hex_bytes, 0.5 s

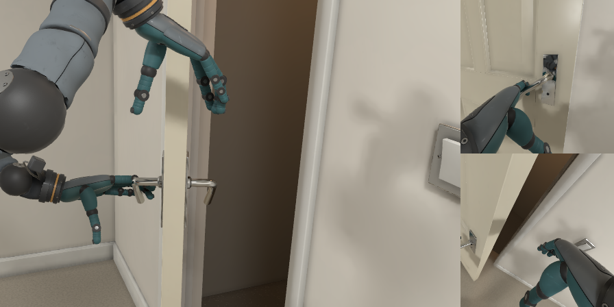R -69 166 737, 0 100 0, 91 0 43, 96, tips 15 -12 123, 21 106 124, 4 106 125, -13 107 122, -28 104 102. L -182 445 930, 72 64 -26, -60 40 -69, 96, tips 15 26 116, 21 -129 108, 4 -121 117, -13 -131 104, -30 -118 91. Camera 1387, 2 31 95, 100 -6 0

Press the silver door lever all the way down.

8058028008008007FE00080080080080080080080080080080080080080080080072C70F76193A501B020008017BD8248008008007FF7877A880080080080786884A
